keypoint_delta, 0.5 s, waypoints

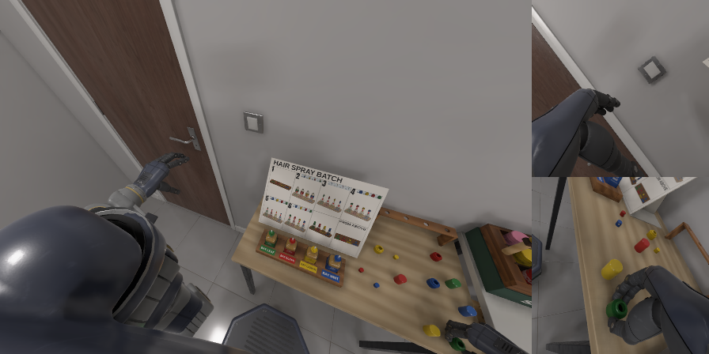R 566 716 -17, 0 100 0, -48 0 88, 23, tips 15 29 124, 24 66 125, 6 67 125, -10 43 56, -22 41 51. L -286 438 404, 27 71 66, -27 71 -65, 96, tips 15 12 123, 21 -106 124, 4 -106 125, -13 -107 122, -28 -104 102. Base. Camera 731, 0 74 67, 100 0 0

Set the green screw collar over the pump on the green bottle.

R478458505494501513506501486t501512497i498495498m500494498r500499500l500500500 L500500500 B500500500
